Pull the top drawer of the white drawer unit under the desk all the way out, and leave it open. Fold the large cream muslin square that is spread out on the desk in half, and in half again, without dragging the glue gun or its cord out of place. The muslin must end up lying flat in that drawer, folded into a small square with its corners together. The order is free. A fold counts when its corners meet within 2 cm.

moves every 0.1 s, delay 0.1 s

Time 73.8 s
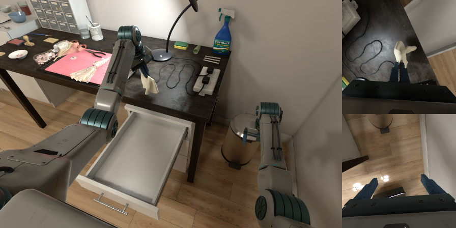C546 R602679370514599493586484452110e570626286 L474628438519596521419527447002e448609343 E521546

hold
hold
hold
hold
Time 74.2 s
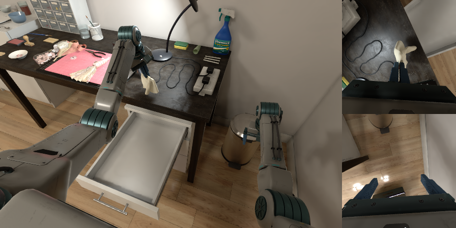C546 R602679370514599493586484452110e570626286 L474628438519596521419527447002e448609343 E521546

hold
hold
hold
hold
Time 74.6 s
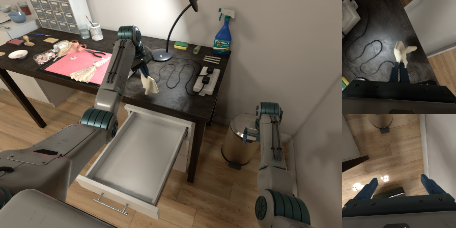C546 R602679370514599493586484452110e570626286 L474628438519596521419527447002e448609343 E521546

hold
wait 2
L499499493501496499500
L498499486501492499500
L495501476501486498500
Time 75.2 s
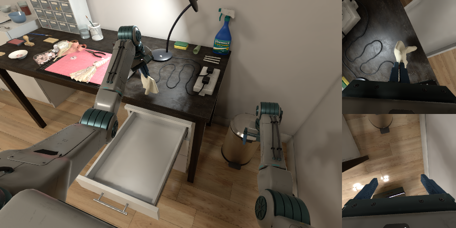C546 R602679370514599493586484452110e570626286 L474628437519596521420528447002e447609343 E521546

L494501469501482497500
L493502465501479496500
L493502464501479495500
L493502464501478495500
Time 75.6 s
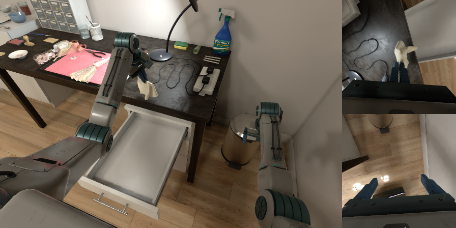C546 R602679370514599493586484452110e570626286 L472629428517595527434531432002e442619335 E521546

L493502464501478496500
L493505464500479496500
L494511466500481497500
L496525470498486498500
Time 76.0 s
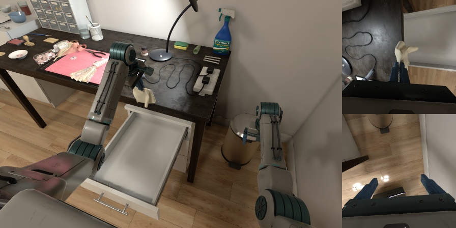C546 R602679370514599493586484452110e571625286 L470631415515593533456536418002e436628326 E521546

L499539474496491500500
L501552478494495502500
L502559481493498503500
L503561483492500503500
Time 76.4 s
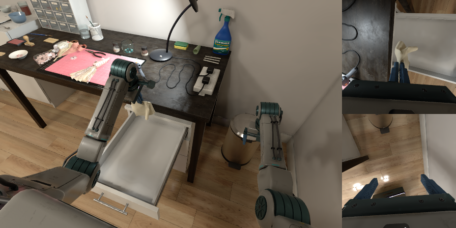C546 R602679370514599493586484452110e571625286 L469644406511595531468533411002e433636316 E521546

L502561485493500502500
L501560488494500502500
L500559490494500502500
L499557493495500502500
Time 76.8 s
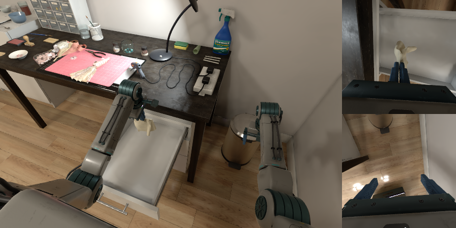C546 R602679370514599493586484452110e570625286 L469666401508597522468523408002e436642308 E521546

L499555493495500502500
L498551491
L497546488
L495538483503500499500
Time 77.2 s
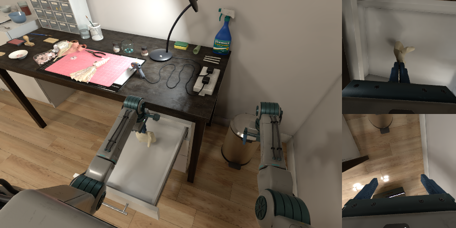C546 R602679370514599493586484452110e570625286 L469687398506599515467516407002e439644304 E521546

L493531479506500498500
L492524477508500497500
L492521477510500497500
L492518478511500496500
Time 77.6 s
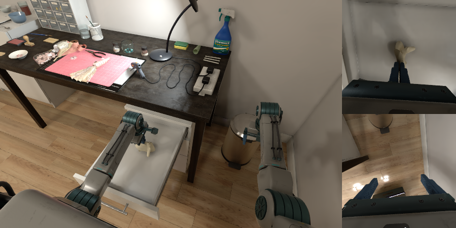C546 R602679370514599493586484452110e570625286 L467700392507598521467522408002e435648294 E521546

L493516479512500496500
L494512483511500496500
L496508486509500497500
L497504492
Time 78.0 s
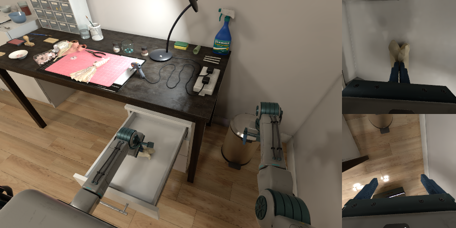C546 R602679370514599493586484452110e571625286 L464706385511594532469534411002e428651280 E521546

L499501496
hold
hold
hold
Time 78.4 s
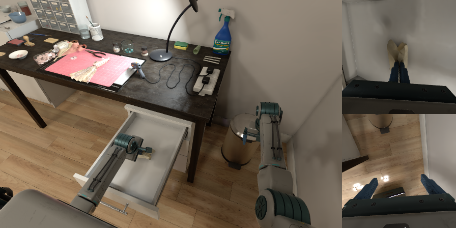C546 R602679370514599493586484452110e571625286 L463708383513592538469540414002e426651276 E521546

hold
L500498500
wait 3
L498499494502500499500
L496500488503500499500
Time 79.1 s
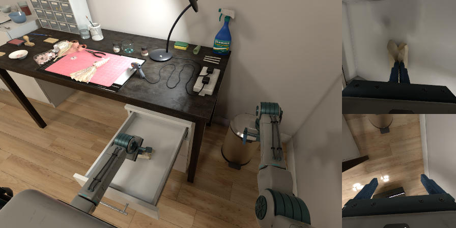C546 R602679370514599493586484452110e571625286 L463708383513592538469540414002e426651277 E521546

L494501480504500499500
L493502476505500498500
L492504475506499498500
L492505476507500497500
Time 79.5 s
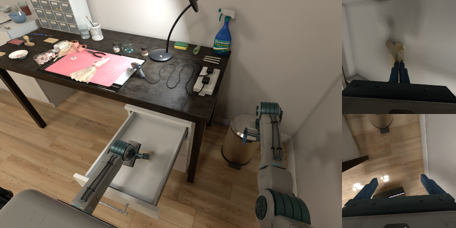C546 R602679370514599493586484452110e571625286 L461709376515589542470545416002e422652270 E521546

L493507479508500497500
L494509481508500497500
L494511483508500497500
L495511486507500498500
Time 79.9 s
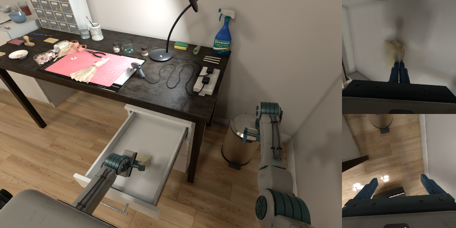C546 R602679370514599493586484452110e571625286 L459712369518584551472554420002e417651259 E521546

L496509489506500498500
L498507492505500498500
L499504495
L500501497
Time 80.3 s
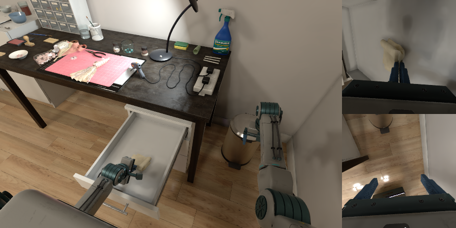C546 R602679370514599493586484452110e571625286 L457715366520580556473559424002e415650253 E521546

hold
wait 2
L501498500500500500510
L501498501500500500508
L501497502
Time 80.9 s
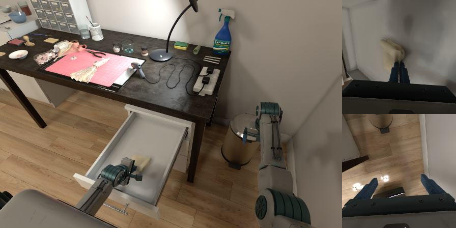C546 R602679370514599493586484452110e571625286 L457716365521580557474560425002e415650252 E521546

L501496503500500500514
L501493502
L500491500
L498487495
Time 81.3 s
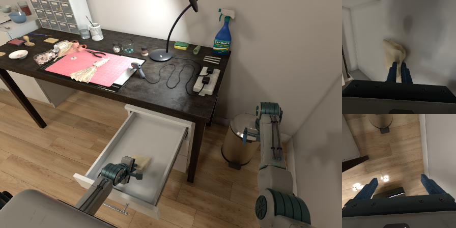C546 R602679370514599493586484452110e571625286 L458714366521580557474560425012e415650253 E521546

L497483491500499500500
L497479491499496500500
L497477492497493499500
L498475497495488498500
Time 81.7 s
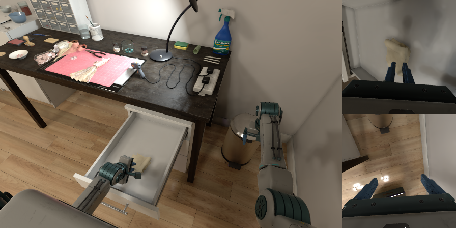C546 R602679370514599493586484452110e571625286 L457709364519580556476560423016e412649251 E521546

L499475500493484497500
L500480503492481496500
L500485505492480496500
L500492507492480496500
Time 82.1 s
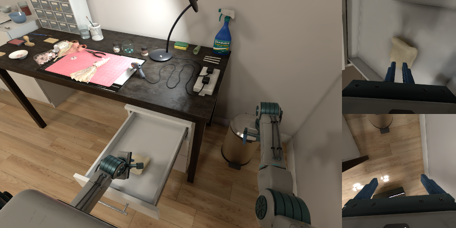C546 R602679370514599493586484452110e571625286 L456701364513584553491554417016e412649252 E521546

L501496508492480496500
L501499508491480496500
L501499508491480496500
L501499508491480496500
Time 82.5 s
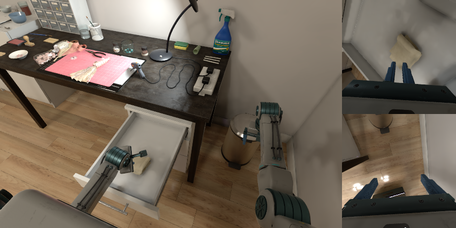C546 R602679370514599493586484452110e571625286 L456700367504589545519544412016e417651258 E521546

L501500508491480496500
L501500508492480497500
L501499508492480497500
L501499508492480496500
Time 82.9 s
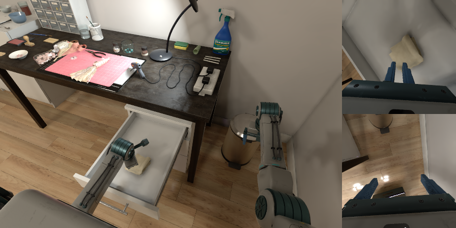C546 R602679370514599493586484452110e571625286 L456700370499593537540534415016e422652266 E521546

L501500509491480496500
L501500511491480496500
L501501513491480496500
L501501514492480496500
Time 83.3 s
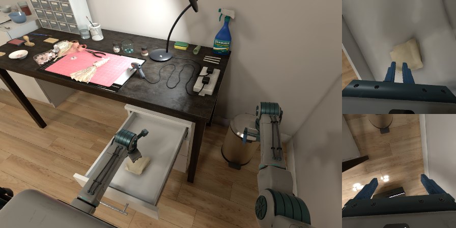C546 R602679370514599493586484452110e571625286 L457701374495597524564522426016e426652275 E521546

L501501514492480496500
L501501514492480496500
L501501514491481496500
L501501514491481496500
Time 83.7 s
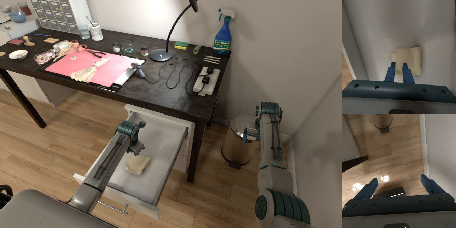C546 R602679370514599493586484452110e571625286 L457702379496599513582511443016e429650285 E521546

L501500514492481496500
L501500512493483497500
L501500509495487497500
L501499505497492498500
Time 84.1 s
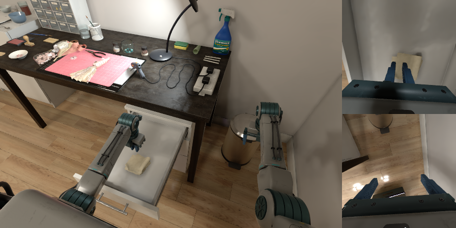C546 R602679370514599493586484452110e571625286 L457703384498600502593502462016e432647295 E521546

hold
hold
hold
L497506498500500500506
L494515497499500499517
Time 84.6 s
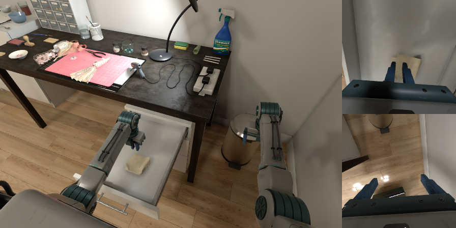C546 R602679370514599493586484452110e571625286 L457703385500600500594500467016e432646298 E521546

L490525496499500498500
L489528496499501497518
L491527497
L494522498
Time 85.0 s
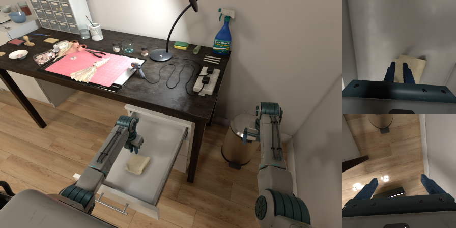C546 R602679370514599493586484452110e571625286 L454711384502600499594498467029e431646297 E521546

L498516498
L499511499
L500506499
hold
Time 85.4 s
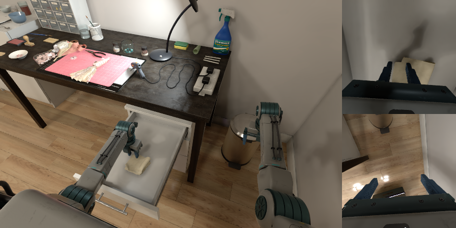C546 R602679370514599493586484452110e571625286 L453718384503600498594497466034e431646298 E521546

hold
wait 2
L501499499
L500500499
L500500499
